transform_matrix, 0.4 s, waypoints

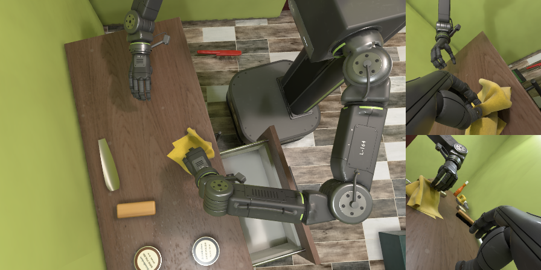R 597 34 869, 14 55 -82, 20 80 57, 45, tips 13 10 104, 18 68 105, 4 68 105, -10 69 102, -23 70 92. L 498 277 863, 3 -14 -99, -20 97 -14, 0, tips 13 -38 102, 18 -50 105, 3 -47 104, -10 -44 102, -23 -45 92. Camera 528 391 1719, -7 -21 -98, -96 27 1
right matrix: -0.970 0.202 0.135 0.597 0.243 0.800 0.549 0.034 0.003 0.566 -0.825 0.869; gripper: 0.045; thumb: 0.013 0.010 0.104; index: 0.018 0.068 0.105; middle: 0.004 0.068 0.105; ring: -0.010 0.069 0.102; little: -0.023 0.070 0.092
left matrix: -0.979 -0.200 0.030 0.498 -0.203 0.969 -0.141 0.277 -0.001 -0.144 -0.990 0.863; gripper: 0.000; thumb: 0.013 -0.038 0.102; index: 0.018 -0.050 0.105; middle: 0.003 -0.047 0.104; ring: -0.010 -0.044 0.102; little: -0.023 -0.045 0.092

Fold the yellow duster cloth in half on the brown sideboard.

right matrix: -0.923 0.335 0.187 0.588 0.384 0.810 0.443 0.053 -0.003 0.481 -0.876 0.869; gripper: 0.034; thumb: 0.013 0.014 0.104; index: 0.018 0.064 0.105; middle: 0.004 0.065 0.105; ring: -0.010 0.062 0.102; little: -0.023 0.064 0.092
left matrix: -0.979 -0.200 0.035 0.498 -0.203 0.967 -0.152 0.277 -0.003 -0.156 -0.988 0.863; thumb: 0.014 -0.045 0.099; index: 0.017 -0.041 0.102; middle: 0.003 -0.046 0.103
